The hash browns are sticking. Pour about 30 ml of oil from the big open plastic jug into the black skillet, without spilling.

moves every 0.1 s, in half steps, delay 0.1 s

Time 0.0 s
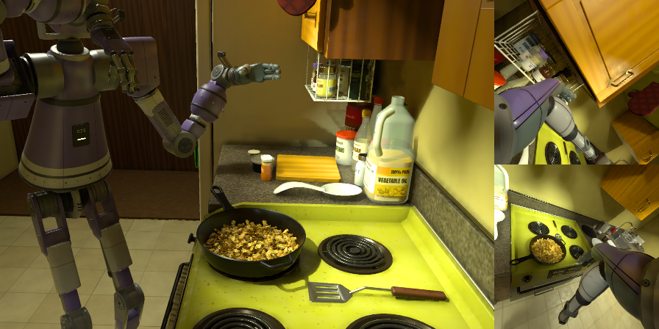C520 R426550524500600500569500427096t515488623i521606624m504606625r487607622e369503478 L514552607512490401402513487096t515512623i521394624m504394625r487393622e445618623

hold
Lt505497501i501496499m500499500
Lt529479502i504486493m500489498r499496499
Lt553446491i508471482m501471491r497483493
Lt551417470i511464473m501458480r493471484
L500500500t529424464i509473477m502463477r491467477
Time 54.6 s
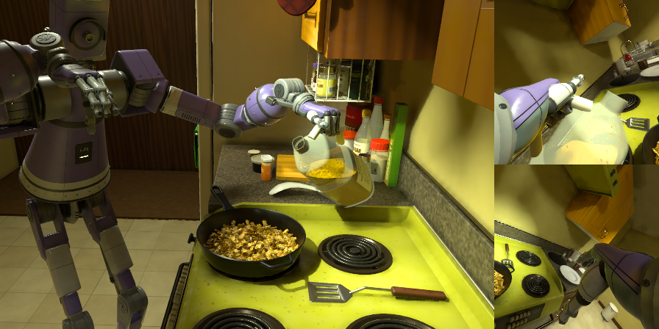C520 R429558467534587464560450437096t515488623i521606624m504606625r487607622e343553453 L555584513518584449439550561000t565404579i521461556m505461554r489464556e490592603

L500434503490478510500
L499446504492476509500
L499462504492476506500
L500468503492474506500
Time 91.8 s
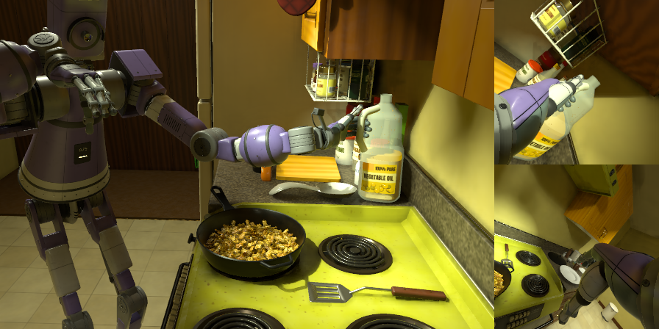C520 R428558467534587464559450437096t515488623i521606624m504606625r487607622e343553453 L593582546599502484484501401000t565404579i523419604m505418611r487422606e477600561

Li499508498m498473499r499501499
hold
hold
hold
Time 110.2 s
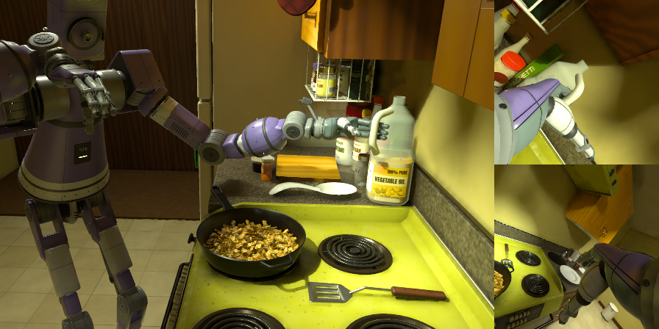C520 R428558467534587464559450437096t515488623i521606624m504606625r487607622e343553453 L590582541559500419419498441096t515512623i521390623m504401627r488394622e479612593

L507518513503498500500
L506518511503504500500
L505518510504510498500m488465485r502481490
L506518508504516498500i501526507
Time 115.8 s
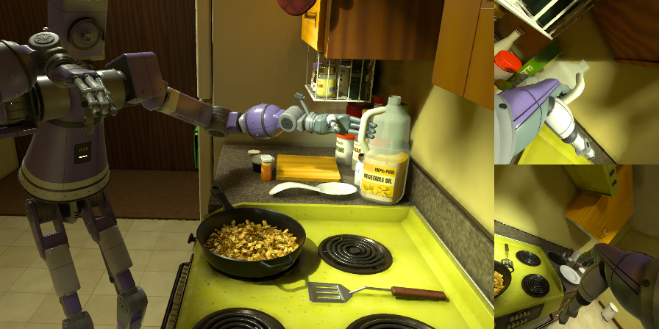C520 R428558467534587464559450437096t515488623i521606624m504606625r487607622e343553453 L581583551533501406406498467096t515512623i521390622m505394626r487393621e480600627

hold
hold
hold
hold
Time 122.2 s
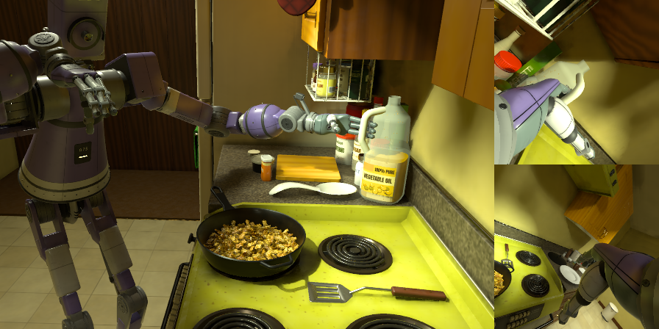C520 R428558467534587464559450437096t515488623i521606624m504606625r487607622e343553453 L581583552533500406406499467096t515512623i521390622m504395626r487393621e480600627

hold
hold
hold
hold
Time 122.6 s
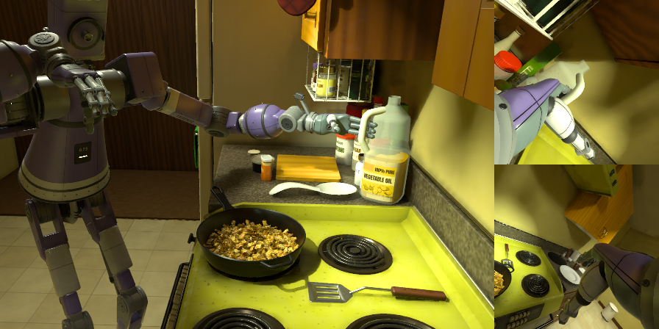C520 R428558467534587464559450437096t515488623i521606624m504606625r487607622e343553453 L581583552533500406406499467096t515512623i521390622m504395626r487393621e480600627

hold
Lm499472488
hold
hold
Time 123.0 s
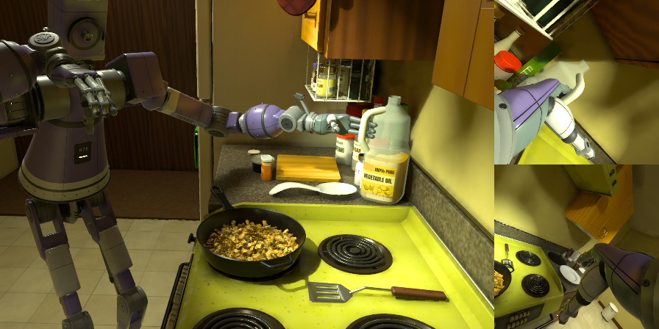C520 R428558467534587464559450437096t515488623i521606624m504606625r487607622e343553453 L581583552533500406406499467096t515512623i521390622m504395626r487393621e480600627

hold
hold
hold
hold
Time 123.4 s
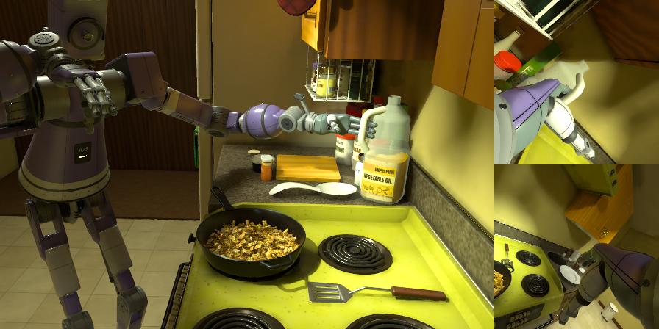C520 R428558467534587464559450437096t515488623i521606624m504606625r487607622e343553453 L581583552533500406406499467096t515512623i521390622m504395626r487393621e480600627

hold
hold
hold
hold
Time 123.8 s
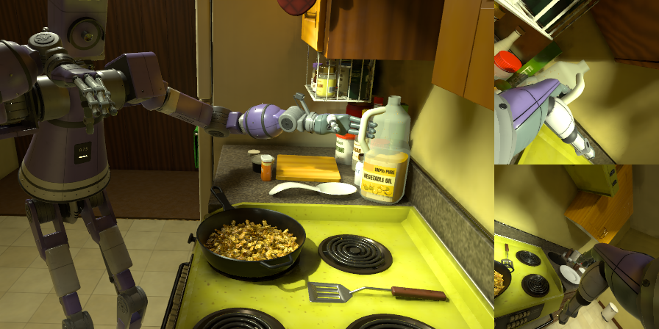C520 R428558467534587464559450437096t515488623i521606624m504606625r487607622e343553453 L581583552533500406406499467096t515512623i521390622m504395626r487393621e480600627

hold
hold
hold
hold
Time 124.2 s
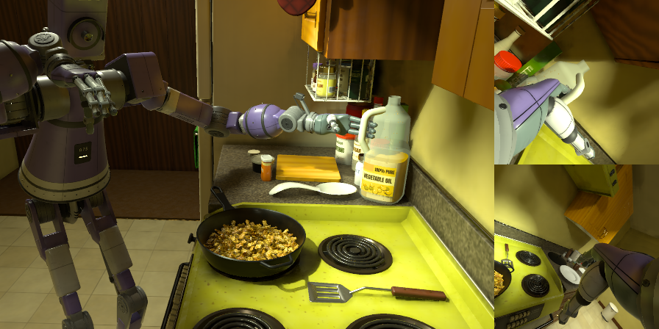C520 R428558467534587464559450437096t515488623i521606624m504606625r487607622e343553453 L581583552533500406406499467096t515512623i521390622m504395626r487393621e480600627

hold
hold
hold
hold
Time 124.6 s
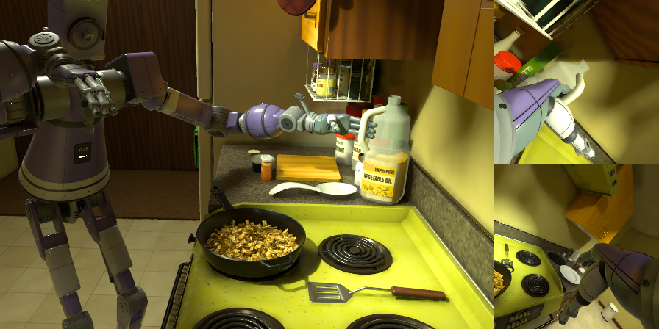C520 R428558467534587464559450437096t515488623i521606624m504606625r487607622e343553453 L581583552533500406406499467096t515512623i521390622m504395626r487393621e480600627

hold
hold
hold
hold
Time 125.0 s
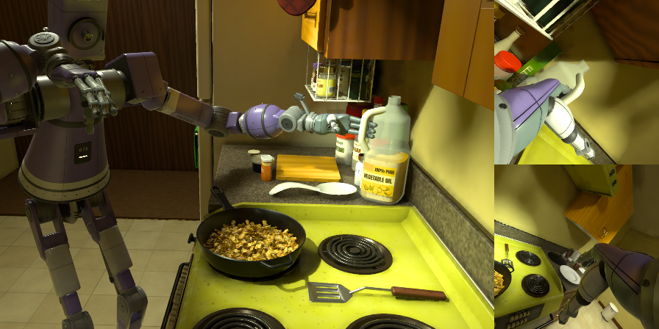C520 R428558467534587464559450437096t515488623i521606624m504606625r487607622e343553453 L581583552533500406406499467096t515512623i521390622m504395626r487393621e480600627

hold
hold
hold
hold
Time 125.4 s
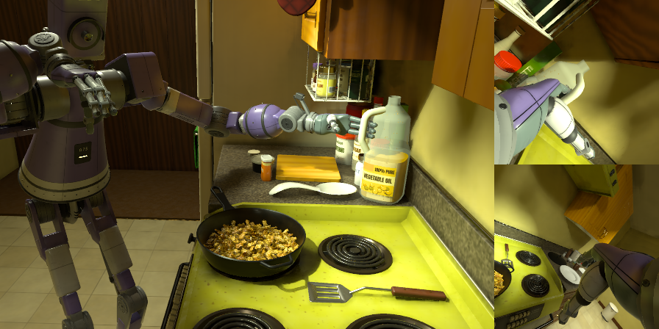C520 R428558467534587464559450437096t515488623i521606624m504606625r487607622e343553453 L581583552533500406406499467096t515512623i521390622m504395626r487393621e480600627

L510510498501492501500
L515510490501484501500m498472487
L518512481500480500500
L519512477500478500500
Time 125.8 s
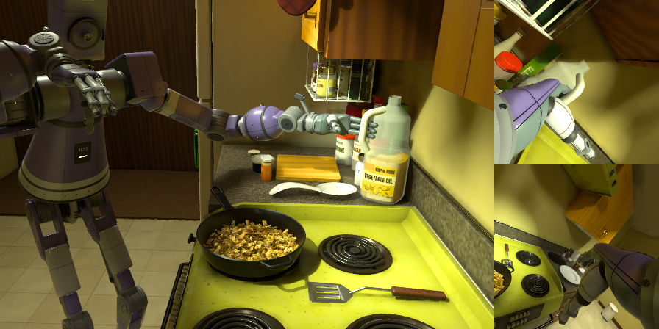C520 R428558467534587464559450437096t515488623i521606624m504606625r487607622e343553453 L582583551538501407407498462096t515512623i521390622m504395626r487393621e480604622

L520512475501478501500m499470488
L520512475501476501500
L521512478503476500500
L522512480503478500500
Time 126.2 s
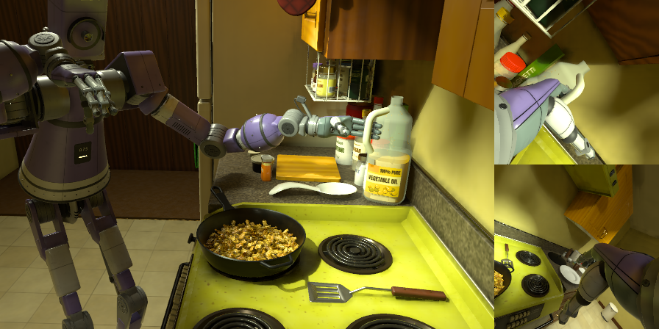C520 R428558467534587463559450437096t515488623i521606624m504606625r487607622e343553453 L585583546551501414414499449096t515512623i521390622m504395626r487393621e478613605

L522512480503478500500
L522512480501476499500m499470487
L522512482501478499500
L519510482500478503500e492490429
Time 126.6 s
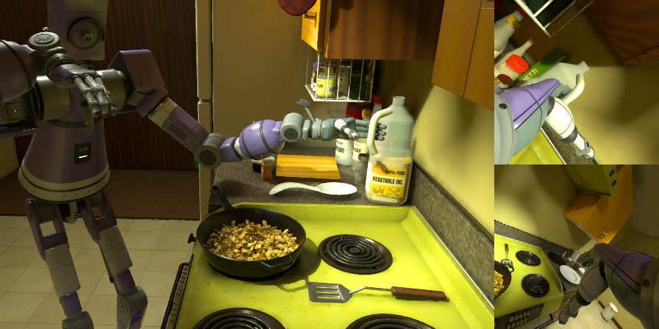C520 R428558467534587464559450437096t515488623i521606624m504606625r487607622e343553453 L589583541564501423423500436096t515512623i521390622m504396626r487393621e476615588

L514510488496482507500m499469487e494488445
L510508495492488512500e496490461
L507506501489494514500
L506504503486498517500
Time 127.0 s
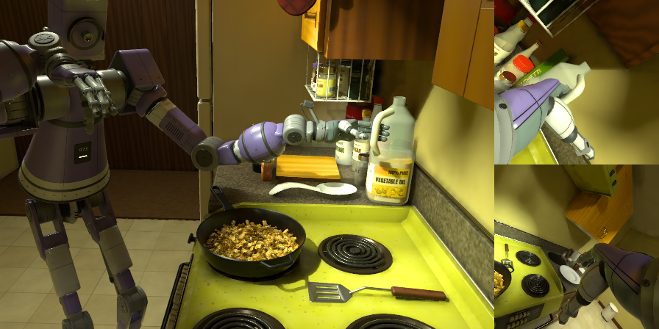C520 R428558467534587464559450437096t515488623i521606624m504606625r487607622e343553453 L592583539572500430431495428096t515512623i521390622m505395626r487393621e475613576

L506504505486502517500
L506502505486502517500m497470487
L509502505486502515500m496470487
L507502504488502513500m495470487r501502501
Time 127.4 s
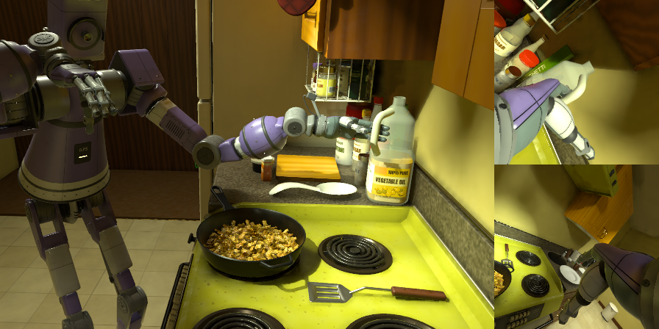C520 R428558467534587464559450437096t515488623i521606624m504606625r487607622e343553453 L592581539571501430431482430096t515512623i521393623m506394626r487392621e477610575

L507506504493500510500m495471487
Lm495471487r501504502
Li501514504m495471487r500505502
Lr500506502
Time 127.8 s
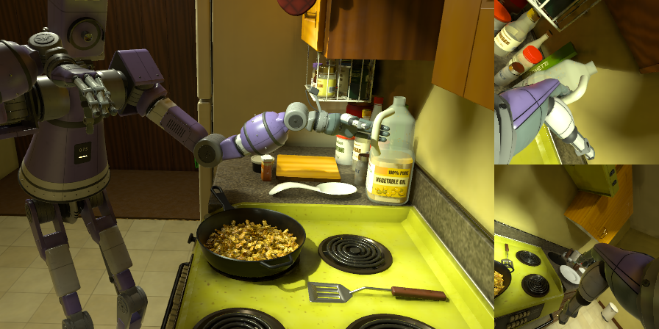C520 R428558467534587464559450437096t515488623i521606624m504606625r487607622e343553453 L592580540571501429432474432096t515512623i520395624m504394626r488390621e478609574

hold
Lm497472487r500506502
Lr500506502
Lr500507502
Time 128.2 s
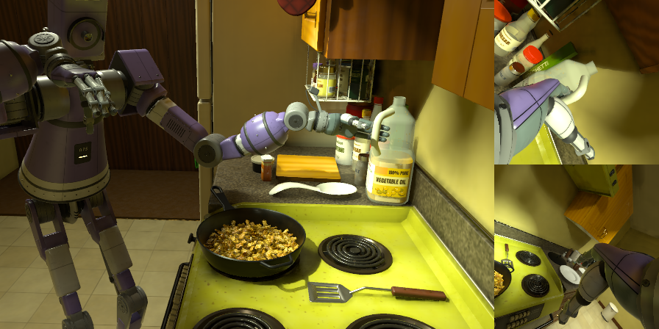C520 R428558467534587464559450437096t515488623i521606624m504606625r487607622e343553453 L592580540571501429432474431096t515512623i520394624m503394626r488391621e478609574

Li501514503
Lm498471487r500507502
Li501513503
Li501512503
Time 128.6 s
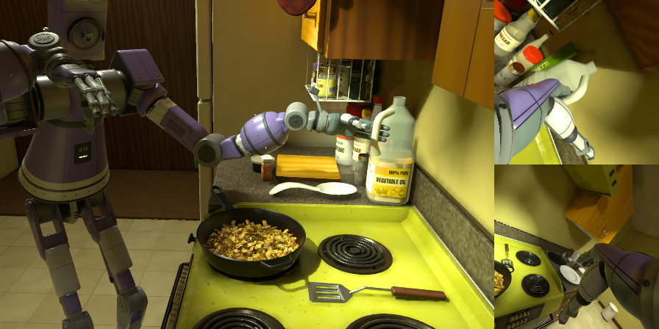C520 R428558467534587464559450437096t515488623i521606624m504606625r487607622e343553453 L592580540571501430432474431096t515512623i521397624m503395626r488392621e478609574

Lm499470487r500507502
hold
hold
hold
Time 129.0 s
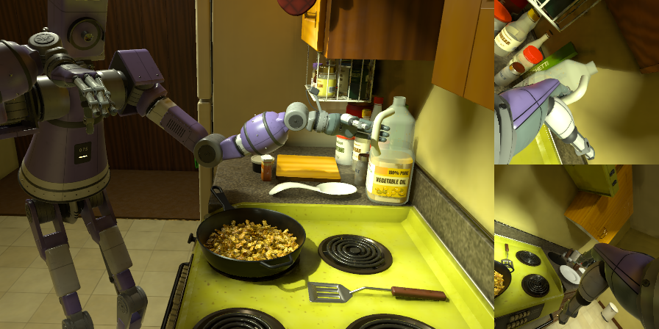C520 R428558467534587464559450437096t515488623i521606624m504606625r487607622e343553453 L592580540571501430432474431096t515512623i521396624m503395626r488392621e478609574

Lm499469487r499507502
Lr499508502
Lm500469487
hold
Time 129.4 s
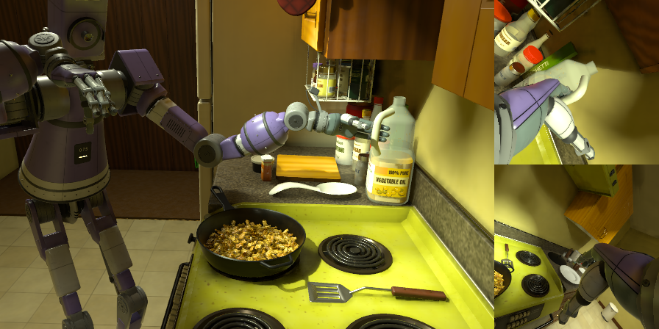C520 R428558467534587464559450437096t515488623i521606624m504606625r487607622e343553453 L592580540571501430432474431096t515512623i521396624m503395626r488392621e478609574

hold
hold
Lr499508503
hold
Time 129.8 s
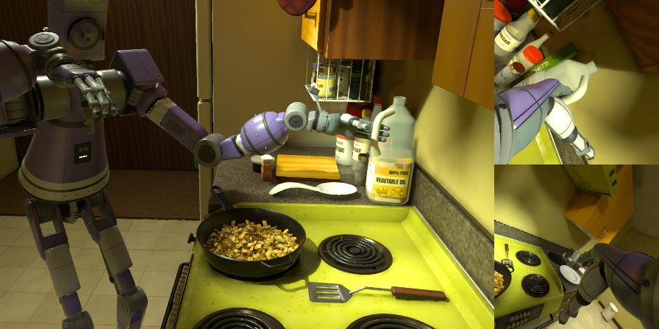C520 R428558467534587464559450437096t515488623i521606624m504606625r487607622e343553453 L592580540571501430432473431096t515512623i521396624m504394626r488393621e478609574

hold
Lm501469487
hold
hold
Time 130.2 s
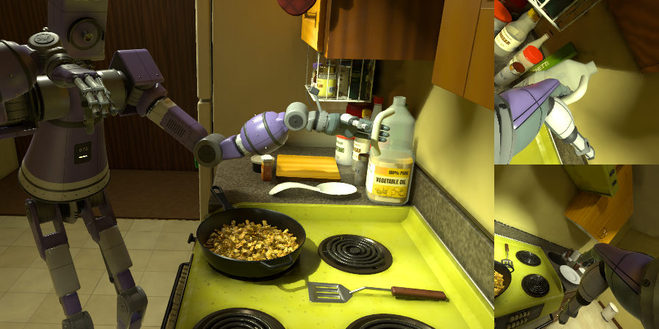C520 R428558467534587464559450437096t515488623i521606624m504606625r487607622e343553453 L592580540571501429432473431096t515512623i521396624m504394626r488392621e478609574

hold
Li500512503m501470487r498510503
hold
hold
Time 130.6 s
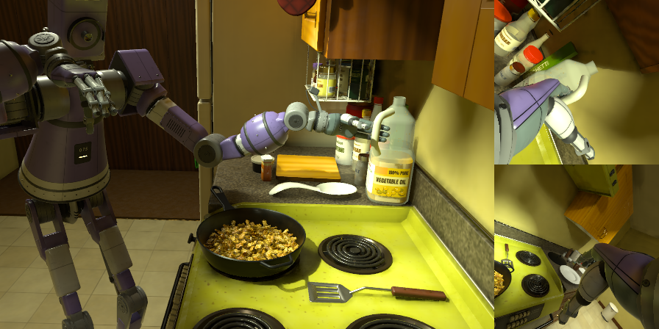C520 R428558467534587464559450437096t515488623i521606624m504606625r487607622e343553453 L592580540571501429432473431096t515512623i521396624m504394626r488392621e478609574

hold
Lr498511503
Li499512503m501471487
hold
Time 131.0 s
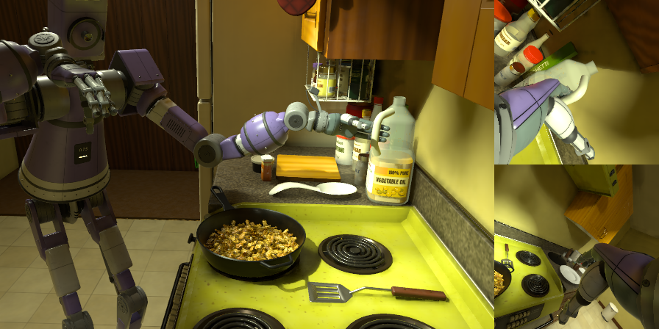C520 R428558467534587464559450437096t515488623i521606624m504606625r487607622e343553453 L592580540571501429432473431096t515512623i521396624m504394626r488392621e478609574

hold
Lm502471487
Lr499511503
hold
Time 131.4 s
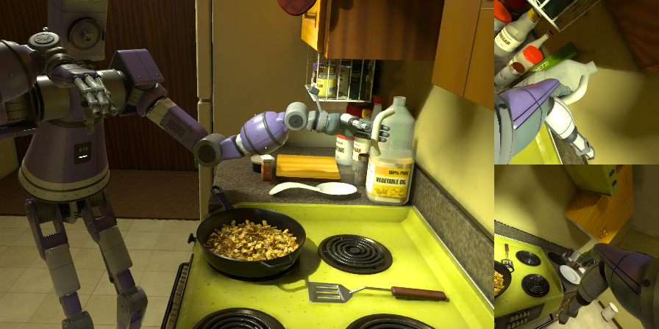C520 R428558467534587464559450437096t515488623i521606624m504606625r487607622e343553453 L592580540571501429432474431096t515512623i521396624m503394626r487392621e478609574

L503510503
L501510501
L497512503500500500500m503470487
L494516503503500500500i500512503
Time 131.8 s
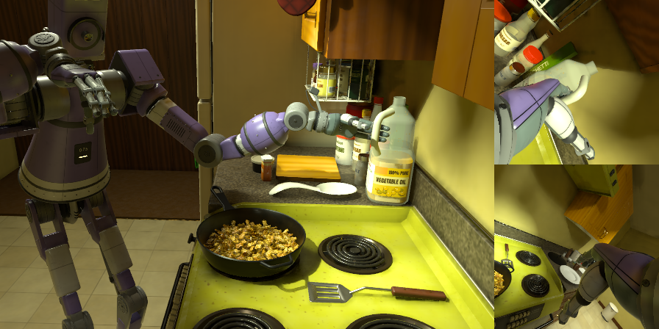C520 R428558467534587464559450437096t515488623i521606624m504606625r487607622e343553453 L592580540571501429432474432096t515512623i521396624m504395626r488393621e478609574

L490516505503500500500r498511503
L489518506503498500500
L489518509503498500500i499513503
L492518512
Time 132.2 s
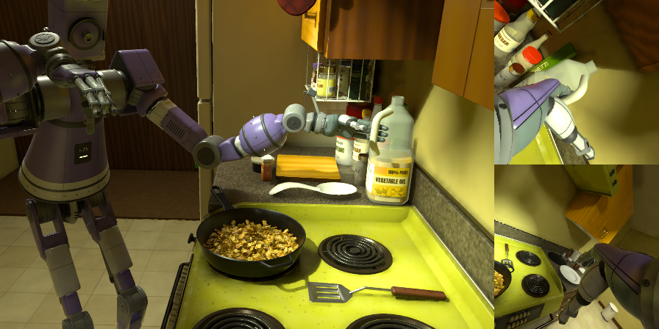C520 R428558467534587464559450437096t515488623i521606624m504606625r487607622e343553453 L591581540570500428430477432096t515512623i522396624m504395626r488393622e476611576

L493518513501498501500i498513503
L493518513501496501500m501470487r497510502
Lm501469487
Lr497508502
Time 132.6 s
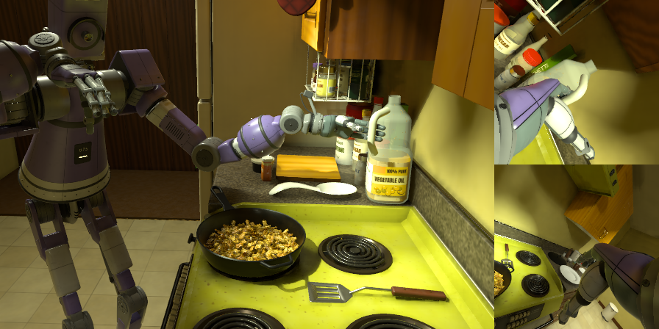C520 R428558467534587464559450437096t515488623i521606624m504606625r487607622e343553453 L589581541569500428430479432096t515512623i522396624m504395626r488395622e475613577

Li497512503
Lr497507502
L499516507r497507502
Li497513503r497506502
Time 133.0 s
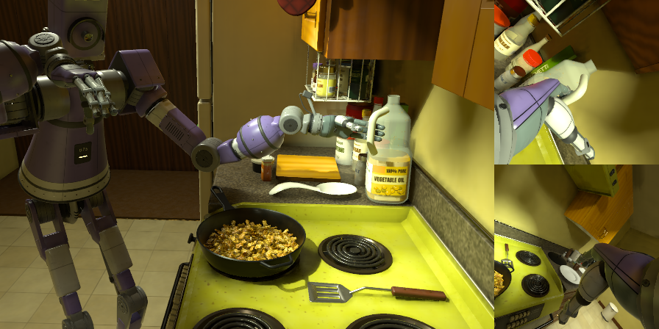C520 R428558467534587464559450437096t515488623i521606624m504606625r487607622e343553453 L589581541570500428430480432096t515512623i522395624m504395626r488395622e475613577

hold
hold
Li497513503r497506501
Lm501470487
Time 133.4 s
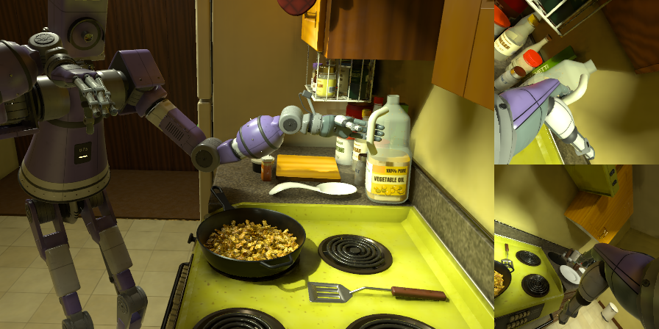C520 R428558467534587464559450437096t515488623i521606624m504606625r487607622e343553453 L589581542570500428430480432096t515512623i522396624m504395626r487394622e475614578

hold
Li497513503r497505502
Lr498504502
hold
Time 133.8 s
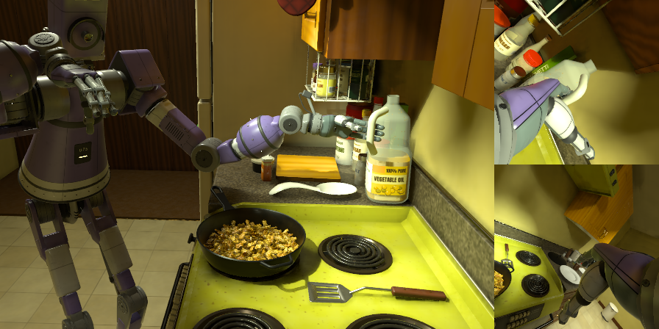C520 R428558467534587464559450437096t515488623i521606624m504606625r487607622e343553453 L589581542570500428430480432096t515512623i521396624m504395626r486394622e475614577

hold
hold
Lr499505501
Li496513503
